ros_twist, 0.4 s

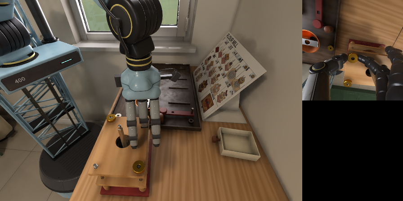R 701 95 1023, 1 -1 -100, 64 -77 1, 24, tips 0 -25 175, 30 94 176, 0 23 178, -30 95 176. Camera 912 -141 1364, -46 60 -66, 81 59 -3

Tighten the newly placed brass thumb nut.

twist: {linear: {x: 0.002, y: -0.001, z: 0.003}, angular: {x: 0.02, y: 0.02, z: 0.92}}
gripper: {position: 0.027}
thumb: {thumb_x: 0.000, thumb_y: -0.015, thumb_z: 0.005}
index: {index_x: 0.000, index_y: 0.000, index_z: 0.000}
middle: {middle_x: 0.000, middle_y: 0.025, middle_z: 0.008}
ring: {ring_x: 0.000, ring_y: 0.000, ring_z: 0.000}
